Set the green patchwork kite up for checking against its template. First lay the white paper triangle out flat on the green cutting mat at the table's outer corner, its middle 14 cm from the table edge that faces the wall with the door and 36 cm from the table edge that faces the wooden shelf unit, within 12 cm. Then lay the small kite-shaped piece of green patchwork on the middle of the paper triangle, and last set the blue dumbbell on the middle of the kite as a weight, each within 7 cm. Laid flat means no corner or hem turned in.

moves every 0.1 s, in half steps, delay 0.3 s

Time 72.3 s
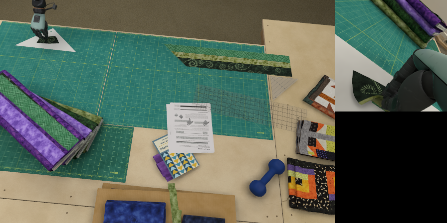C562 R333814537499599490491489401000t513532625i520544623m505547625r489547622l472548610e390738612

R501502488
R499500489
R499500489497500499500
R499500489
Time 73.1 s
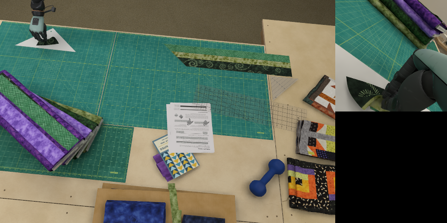C562 R332814532499599488491488401000t513532625i520544623m505547625r489547622l472548610e387736608

hold
R502500499
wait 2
R499496498
R498492496
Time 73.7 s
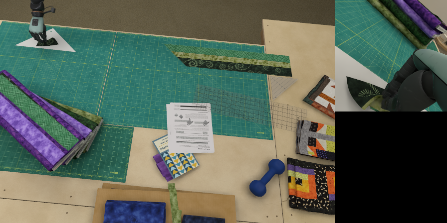C562 R332814531499599488491488401000t513532625i520544623m505547625r489547622l472548610e387735607

R499490494
R498490492
R497492490
R496492488
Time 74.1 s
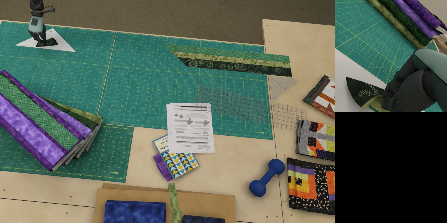C562 R332813530499599488491488401000t513532625i520544623m505547625r489547622l472548610e387735607

R497492486
R497494486
R497496486
R498498488
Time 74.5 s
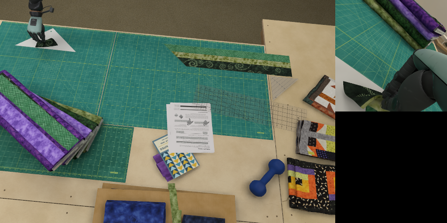C562 R331811528499599488491488401000t513532625i520544623m505547625r489547622l472548610e386734606

R498498488
R500498491
R500498496
hold
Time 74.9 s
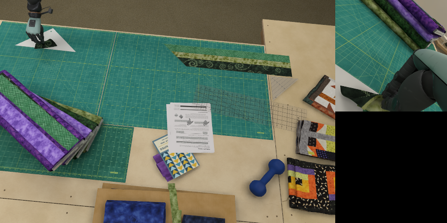C562 R331810525499599488491488401000t513532625i520544623m505547625r489547622l472548610e385733604

hold
R501500497
R499498494
R497496490
R499496489
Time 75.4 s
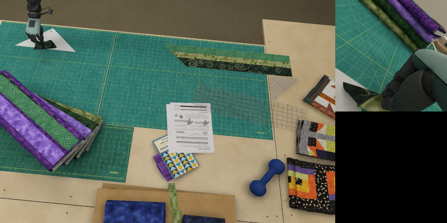C562 R330810524499599488491488401000t513532625i520544623m505547625r489547622l472548610e384732603

R500496487
R497496486
R497498486
R501502488
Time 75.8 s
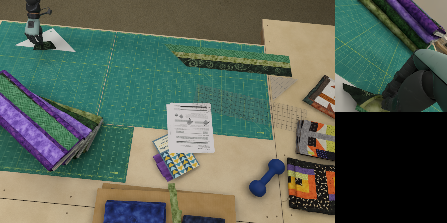C562 R330810522499599488491488401000t513532625i520544623m505547625r489547622l472548610e384731602

R501502488
R498500488
R499502489
R501504493
